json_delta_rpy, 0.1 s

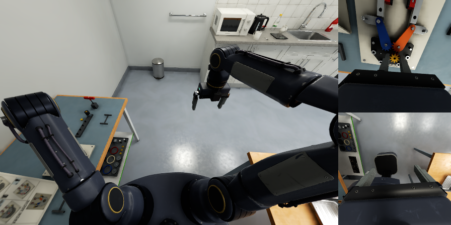R 394 -206 370, 0 0 -100, 0 -100 0, 110. L 336 536 47, 0 0 -100, 100 -6 0, 27. Base. Camera 48 -5 775, 62 -5 -78, -8 -100 0

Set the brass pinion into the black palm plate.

{"left": {"position": {"x": 0.0, "y": 0.4, "z": -1.5}, "grip": 0.00}}
